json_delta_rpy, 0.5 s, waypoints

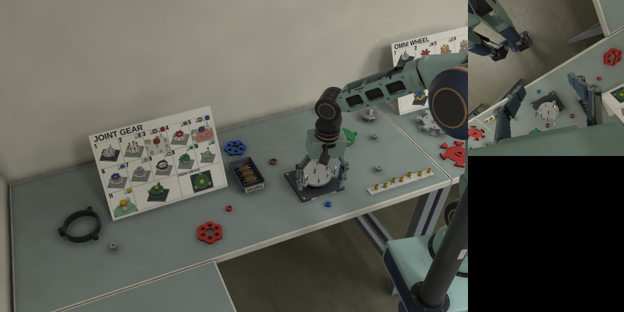R 307 285 255, 0 0 -100, 10 100 0, 104. Base. Camera -590 662 1224, 73 -11 -67, -16 -99 -2

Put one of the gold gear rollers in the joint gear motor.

{"arm": {"position": {"x": 83.2, "y": -144.0, "z": -105.8}, "rotation": {"roll": 0.0, "pitch": -0.2, "yaw": -17.4}, "grip": 0.18}}
